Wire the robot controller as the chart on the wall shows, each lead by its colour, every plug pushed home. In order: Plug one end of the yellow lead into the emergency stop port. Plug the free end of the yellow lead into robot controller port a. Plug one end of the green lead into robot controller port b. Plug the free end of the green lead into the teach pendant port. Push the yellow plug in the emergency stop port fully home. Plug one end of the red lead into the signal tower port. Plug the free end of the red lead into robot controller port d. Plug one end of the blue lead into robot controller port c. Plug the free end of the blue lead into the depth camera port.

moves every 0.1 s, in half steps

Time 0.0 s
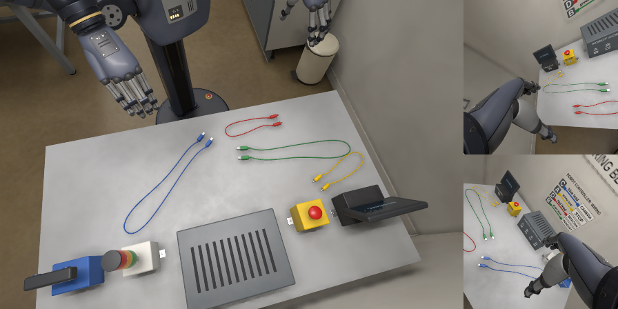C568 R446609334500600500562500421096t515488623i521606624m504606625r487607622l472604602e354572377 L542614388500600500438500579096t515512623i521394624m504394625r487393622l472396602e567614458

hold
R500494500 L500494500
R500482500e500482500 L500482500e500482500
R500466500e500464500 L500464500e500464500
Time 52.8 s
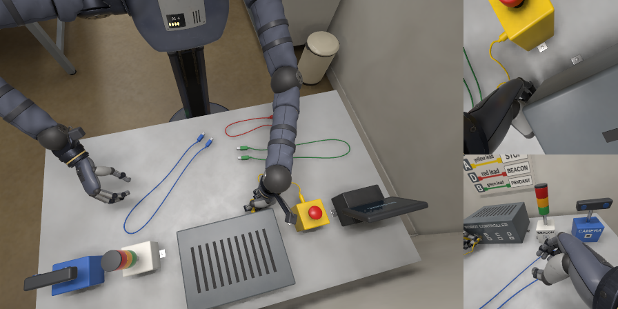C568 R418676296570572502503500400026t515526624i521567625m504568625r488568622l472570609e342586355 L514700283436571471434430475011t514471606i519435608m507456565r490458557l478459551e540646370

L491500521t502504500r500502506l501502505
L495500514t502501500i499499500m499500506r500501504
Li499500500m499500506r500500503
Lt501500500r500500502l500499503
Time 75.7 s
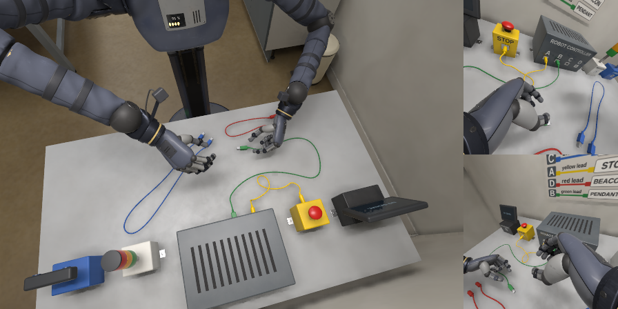C568 R481651315562572531545500411026t515526624i521567625m504568625r488568622l472570609e382566335 L519691338419557484468480593015t515474624i515432625m506457574r490460567l479461560e580653443

L506512522484522476500
L506514520484522476500
L503518520484522476500
L505524521485518481500
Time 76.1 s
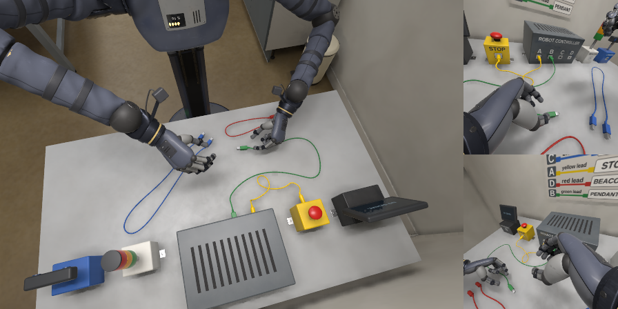C568 R481651315562572531545500411026t515526624i521567625m504568625r488568622l472570609e382566335 L520695343428569489481496598015t515474624i515432625m506457574r490460567l479461560e583649444

L503526523490514485500
L505518515
L500506506499502499500
hold
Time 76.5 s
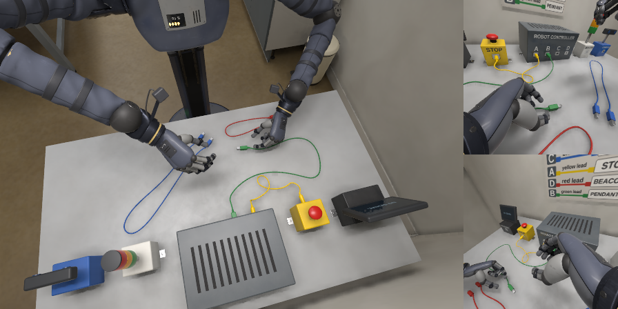C568 R481651315562572531545500411026t515526624i521567625m504568625r488568622l472570609e382566335 L521698346431572490486500599015t515474624i515432625m506457574r490460567l479461560e584647446

hold
L484510490500504500500
L467520482500508500500
L464524483500508500500
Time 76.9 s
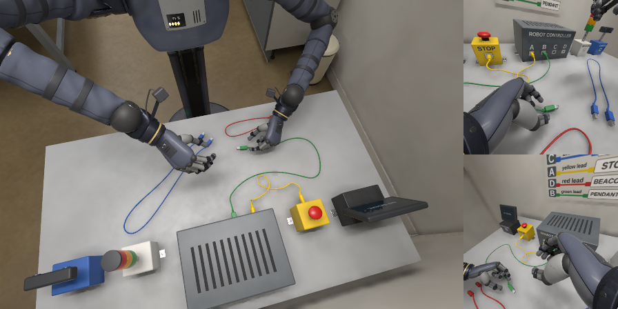C568 R481651315562572531545500411026t515526624i521567625m504568625r488568622l472570609e382566335 L517701343431572493489500599015t515474624i515432625m506457574r490460567l479461560e582650443

L473524488500506500500
L481524493
L487524499
L493516502
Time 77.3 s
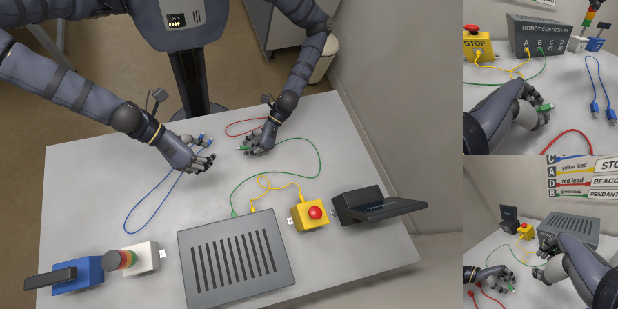C568 R481651315562572531545500411026t515526624i521567625m504568625r488568622l472570609e382566335 L513706342431572494491500600015t515474624i515432625m506457574r490460567l479461560e579655440

hold
hold
hold
Lt500496500i500504500
hold
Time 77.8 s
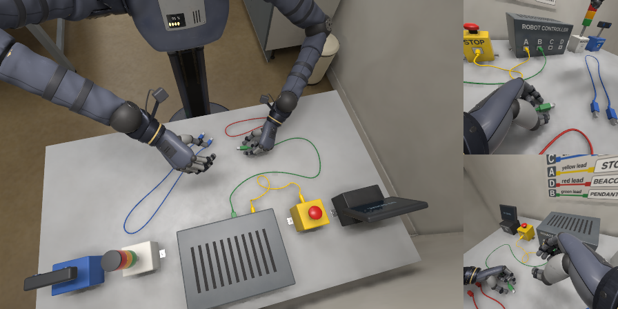C568 R481651315562572531545500411026t515526624i521567625m504568625r488568622l472570609e382566335 L513706342431572494491500600012t515472624i515434625m506457574r490460567l479461560e578656440

Lt500496500i500505500
Lt499496500i500505500
Li500505500
Lt500497500i501505500
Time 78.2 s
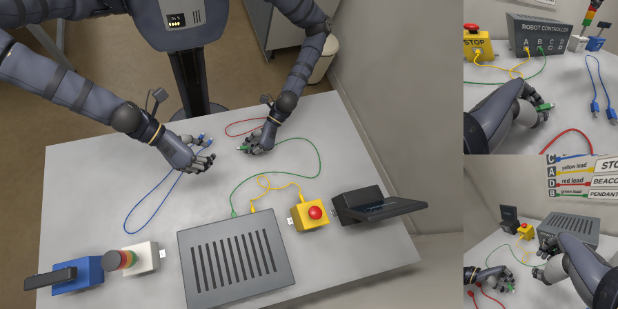C568 R481651315562572531545500411026t515526624i521567625m504568625r488568622l472570609e382566335 L513706342431572494491500600005t515468624i516440625m506457574r490460567l479461560e578656440

Lt500496500i501505500
Lt500496500i501505500
Lt500499499i500503499
Lt500494498i501507497m500500499r500499498l500500498
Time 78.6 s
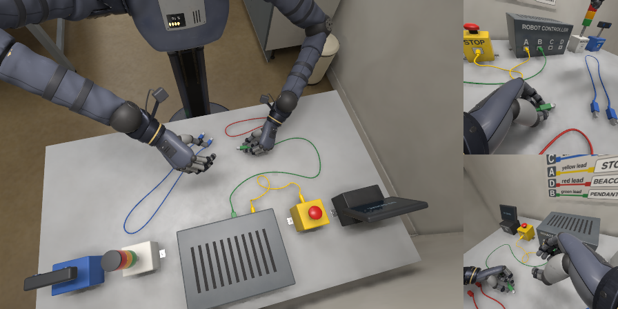C568 R481651315562572531545500411026t515526624i521567625m504568625r488568622l472570609e382566335 L513706342431572494491500600003t515467624i516442626m506457574r490460567l479461560e578656440

Lt501489496i502511495m500500497r500500497
Lt501491497i501507497r500500497l501500497
Lt500494499i500503499m500500497r500500497
Lt500495499m500500497r500500497l501500497
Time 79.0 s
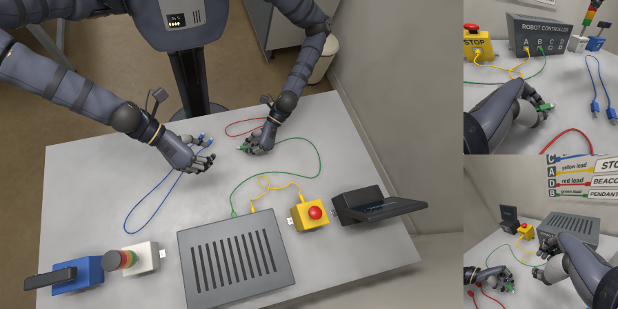C568 R481651315562572531545500411026t515526624i521567625m504568625r488568622l472570609e382566335 L513706342431572494491500600002t515466624i516442625m507456570r490460563l479461557e578656440

L500490500m500500497r500500497
L500476500i501505499m500500497r500500497
L500454500t501496499m500500497r500499498l500499499
L500434500
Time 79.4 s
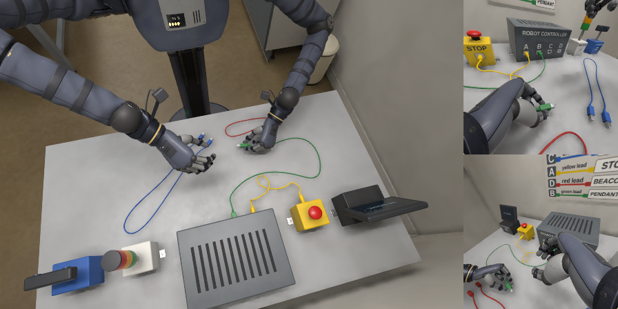C568 R481651315562572531545500411026t515526624i521567625m504568625r488568622l472570609e382566335 L513699342431572494491500600002t515466624i516442626m507456567r491460560l479460554e580654441

L500442500
L499470499t501495499i501506498r499499499l500499499
Li500505498m500499499
L500500500
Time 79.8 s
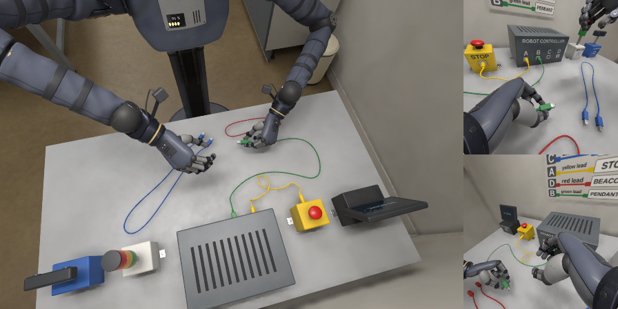C568 R481651315562572531545500411026t515526624i521567625m504568625r488568622l472570609e382566335 L513693342431572494491500600003t515467624i516443625m507456566r490459559l479459553e581652440

hold
hold
L499470501
L499446501
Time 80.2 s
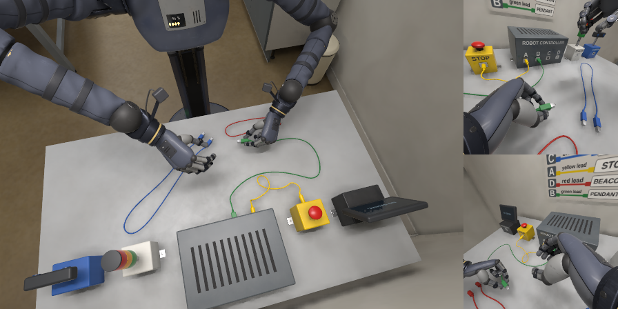C568 R481651315562572531545500411026t515526624i521567625m504568625r488568622l472570609e382566335 L513689342431572494491500600003t515467624i516442625m507455565r490459559l479459553e582651441

L499456501
Lm500500501
hold
L500500500
B500500499
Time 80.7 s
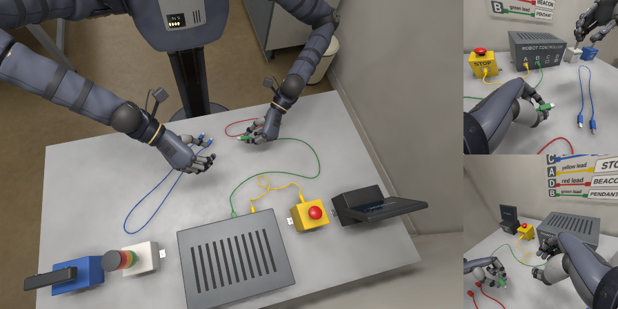C568 R481651315562572531545500411026t515526624i521567625m504568625r488568622l472570609e382566335 L513686342431572494491500600003t515467624i516442625m507455566r490459559l479459553e583650440

B500500489
B500500472
R496500499 B500500455
L496500499 B500500444
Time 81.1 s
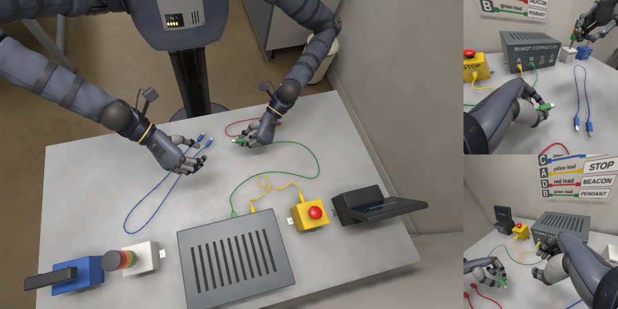C568 R472651313564572527539500408026t515526624i521567625m504568625r488568622l472570609e375566341 L506686339430572499498500600003t515467624i516442625m507455566r490459559l479459553e583650431

B500500440
L497500500 B500500444
B500500456
B500500474
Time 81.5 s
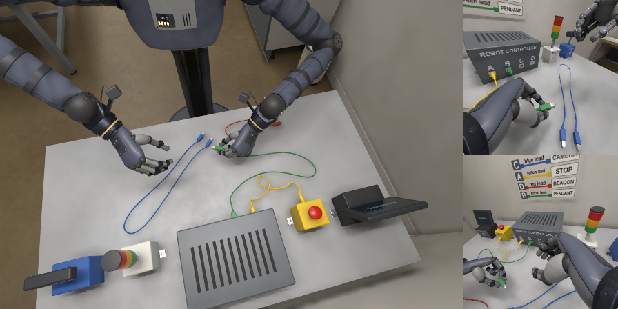C568 R451652312568572516523500403026t515526624i521567625m504568625r488568622l472570609e360566355 L488686332431572510515500599003t515467624i516442625m507455566r490459559l479459553e580650411

hold
R504500501 L504500501
hold
hold
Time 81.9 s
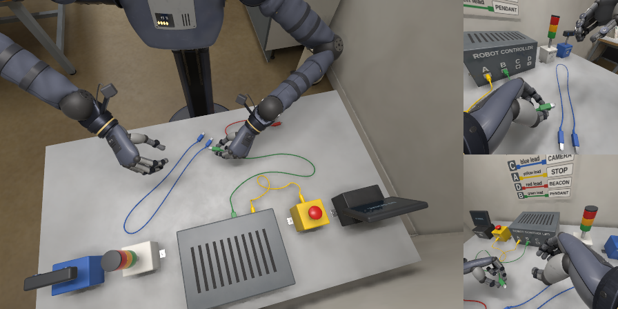C568 R450652312568572515522500402026t515526624i521567625m504568625r488568622l472570609e359566356 L488686331431572511516500599003t515467624i516442625m507455566r490459559l479459553e580650409

hold
hold
R498498523500488500500 L528490496506494506500
R500498544500478500500 L556480493512488511500
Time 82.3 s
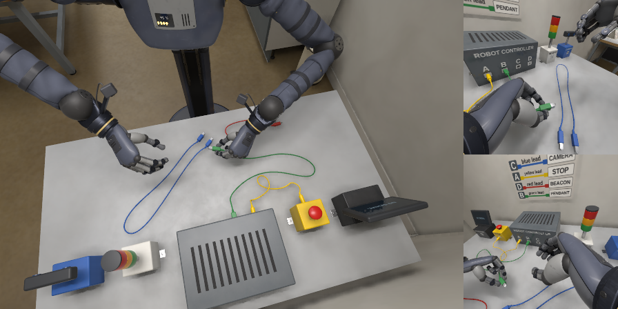C568 R450651314567572517525500403026t515526624i521567625m504568625r488568622l472570609e357567357 L489685331430571511515499599003t515467624i516442625m507455566r490459559l479459553e581648410

R499496554500472500500 L565480493515482517500t500494498
R499496554500468500500 L558486497517478519500t500495498i501504499
R496496551500468500500 L558490497520476519500
R494498550501470499500 L561492494522476521500
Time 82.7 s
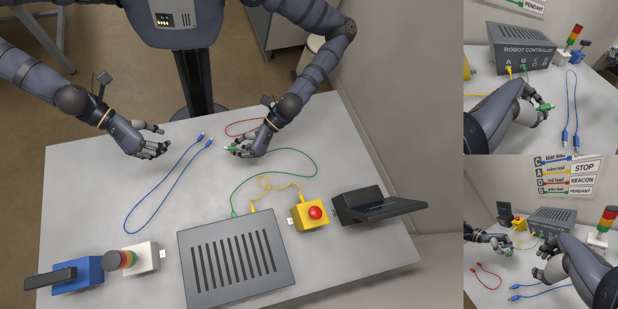C568 R449651326561572531545500411026t515526624i521567625m504568625r488568622l472570609e347575360 L502681330420560508500487599003t515466624i516442625m507455566r490459559l479459553e587638415

R494502550501472499500 L565496496520478522500
R496506548500474500500 L568498498519478521500
R498504531500484500500 L569500500519476521500
R499500513500494500500 L571500501520476522500
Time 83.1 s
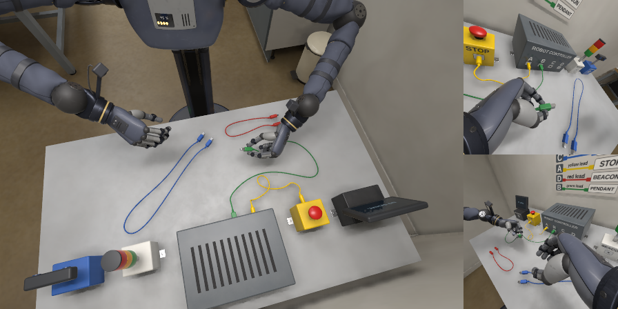C568 R448651335555572542560500420026t515526624i521567625m504568625r488568622l472570609e341583363 L516680329411546501486472595002t515466624i516442625m507455566r490459559l479459553e591629420

L572502500522478521500
L572504500522478521500
L572506500520476522500
L575506500519476521500
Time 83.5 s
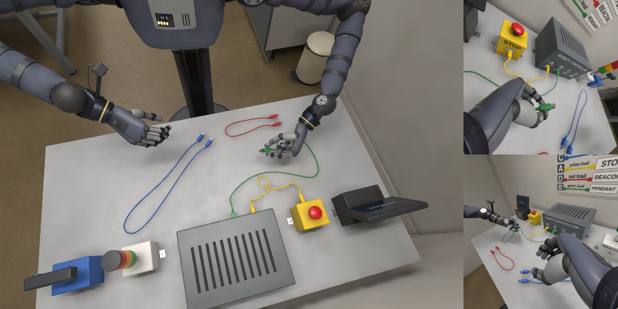C568 R448651336555572542561500420026t515526624i521567625m504568625r488568622l472570609e340583363 L532680329406532491476455586002t515466624i516442625m507455566r490459559l479459553e592624425

R500500500 L575508500520478519500
L575510500522478521500e496510521
L575510497520476522500e492524523
L575512494519476521500e492524517
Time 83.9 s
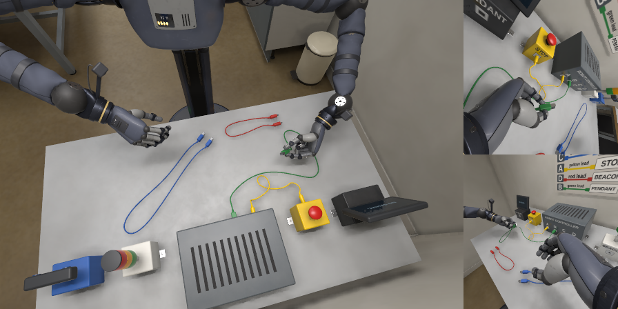C568 R448651335555572542560500420026t515526624i521567625m504568625r488568622l472570609e340583363 L548682328404519478471439573002t515466624i516442625m507455566r490459559l479459553e591626430

L573512492519478521500e493522507
L573514492520478519500e492524506
L572516494522476521500
L571516493519476521500e493522496
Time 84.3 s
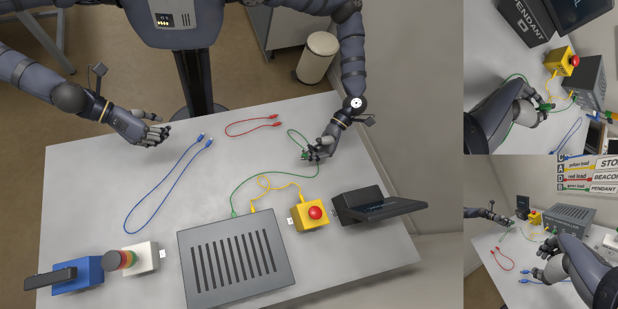C568 R448651335555572542560500420026t515526624i521567625m504568625r488568622l472570609e340583363 L564685326407509464470424558002t515466624i516442625m507455566r490459559l479459553e590630431

L568514493519478521500e493522493
L565514493520478519500e496516490
L561514491522476521500e498508484
L558516491522476521500e500506480
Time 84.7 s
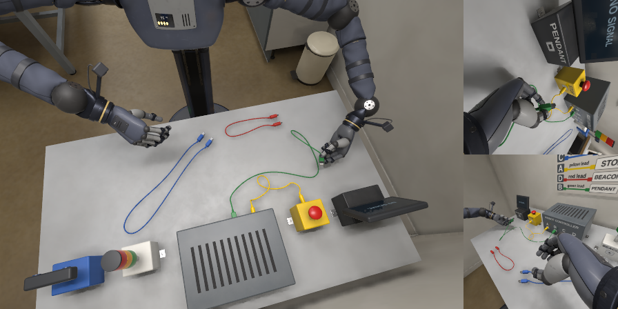C568 R448651336555572542560500420026t515526624i521567625m504568625r488568622l472570609e341583363 L579687324414501449475412541002t515466624i516442625m507455566r490459559l479459553e589634429

L555516489520476519500e499506477
L551516485520476519500t501496499i500506498
L546518483519476521500
L543520483519478521500
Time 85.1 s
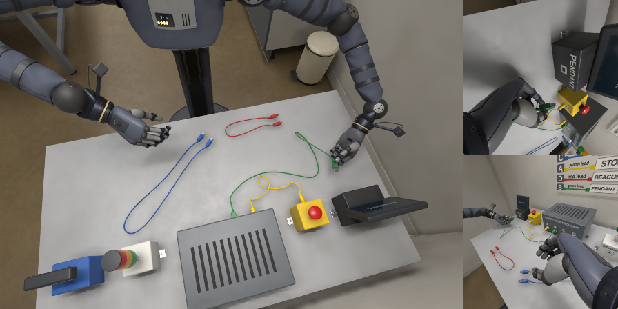C568 R448651336555572542560500420026t515526624i521567625m504568625r488568622l472570609e341583363 L590691320424498435483404523002t515466624i516442625m507455566r490459559l479459553e588636424

L539520482520478519500
L535516478520476519500
L529518478520476519500
L525518477520478519500
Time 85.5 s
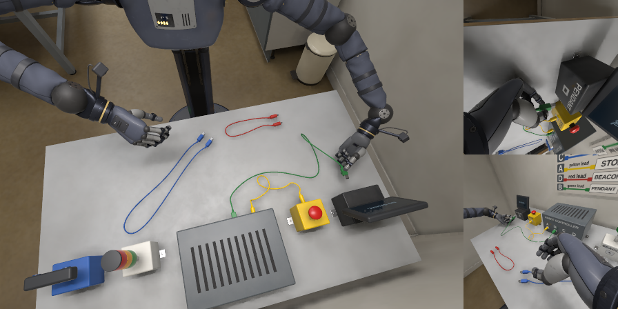C568 R448651336555572542560500420026t515526624i521567625m504568625r488568622l472570609e341583363 L598695315437498423495400507003t515466624i516442625m507455566r490459559l479459553e587639417

L521518473513486512500
L513518471504494504500
L507512481
hold
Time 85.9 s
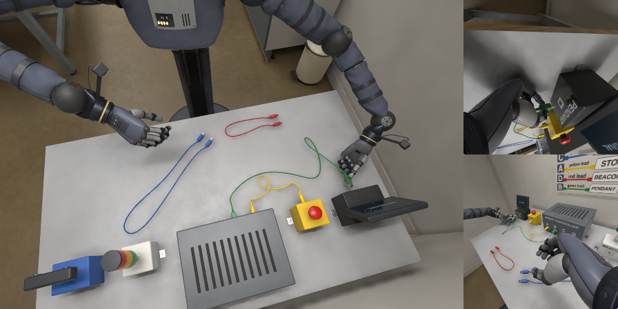C568 R448651335555572542560500420026t515526624i521567625m504568625r488568622l472570609e341583363 L602699310442499419501400501003t515466624i516442625m507455566r490459559l479459553e584643409

hold
hold
L500498500
hold
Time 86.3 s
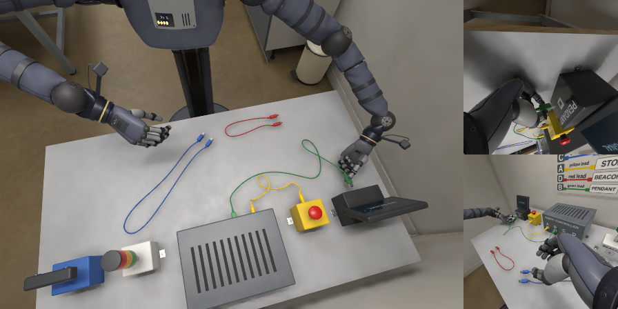C568 R448651336555572542560500420026t515526624i521567625m504568625r488568622l472570609e341583363 L602698310442499419501400501003t515466624i516442625m507455566r490459559l479459553e584643409

hold
L500498497
hold
hold
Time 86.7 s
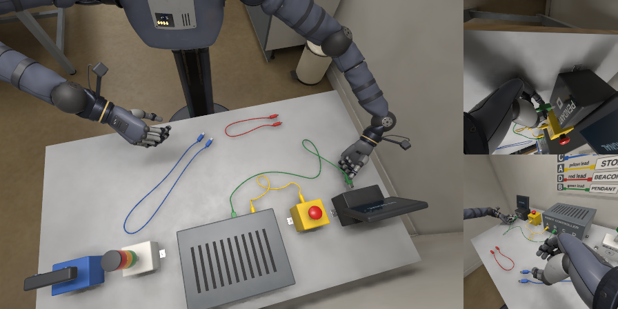C568 R448651336555572542560500420026t515526624i521567625m504568625r488568622l472570609e341583363 L602698310442499419501400501003t515466624i516442625m507455566r490459559l479459553e584643409

hold
L500500494506500497500
L501500487510500493500
L502498486507500493500
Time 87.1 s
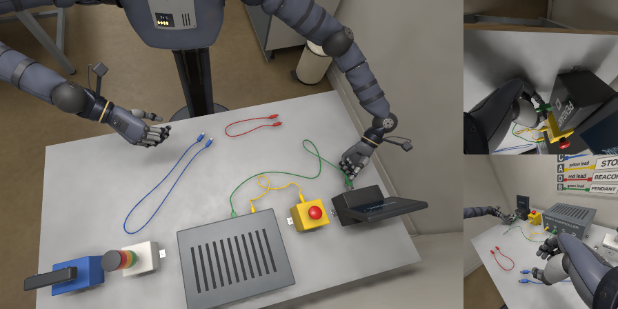C568 R448651336555572542560500420026t515526624i521567625m504568625r488568622l472570609e341583363 L602698308442504419498400497003t515466624i516442625m507455566r490459559l479459553e584642408

L503498489
L503500491
L503500494
L503498494
